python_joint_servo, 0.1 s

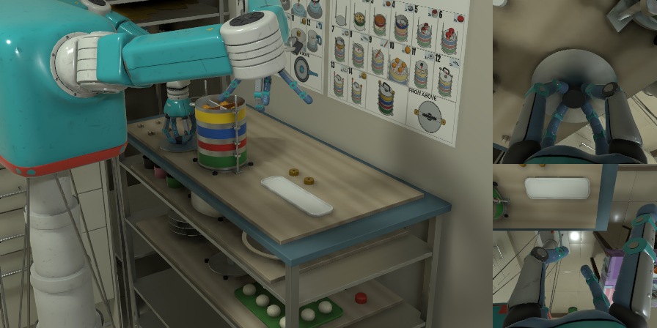R joints 75 86 -59 123 -76 93 15, 365 -334 290, 0 0 -100, -77 -64 0, 31, tips 0 -22 123, 96 0 109, 0 22 123, -90 0 114. L joints 75 42 -94 90 -98 64 -32, 466 186 32, 1 1 -100, -11 -99 -1, 31, tips 0 21 122, 22 0 123, 0 -23 123, -22 0 122. Torso joints 511. Base. Camera -493 -1446 750, 54 74 -39, 80 -60 -2
right.servo_j([1.301, 1.499, -1.028, 2.150, -1.328, 1.618, 0.267])
right.gripper.move(0.031)
right.move_thumb(0.000, -0.022, 0.123)
right.move_index(0.096, 0.000, 0.109)
right.move_middle(0.000, 0.022, 0.123)
right.move_ring(-0.090, 0.000, 0.114)
left.servo_j([1.305, 0.738, -1.638, 1.564, -1.703, 1.118, -0.554])
left.gripper.move(0.031)
left.move_thumb(0.000, 0.021, 0.122)
left.move_index(0.022, 0.000, 0.123)
left.move_middle(0.000, -0.023, 0.123)
left.move_ring(-0.022, 0.000, 0.122)
torso.move(0.511)
base.move(0.000, 0.000, 0.000)

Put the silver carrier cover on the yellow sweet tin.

right.servo_j([1.302, 1.499, -1.028, 2.150, -1.328, 1.619, 0.267])
right.move_thumb(0.000, -0.021, 0.123)
right.move_index(0.095, 0.000, 0.109)
right.move_middle(0.000, 0.023, 0.124)
right.move_ring(-0.094, 0.000, 0.110)
left.servo_j([1.305, 0.738, -1.641, 1.567, -1.705, 1.121, -0.550])
left.gripper.move(0.013)
left.move_thumb(0.000, 0.010, 0.117)
left.move_index(0.004, 0.000, 0.114)
left.move_middle(0.000, -0.004, 0.113)
left.move_ring(-0.005, 0.000, 0.114)
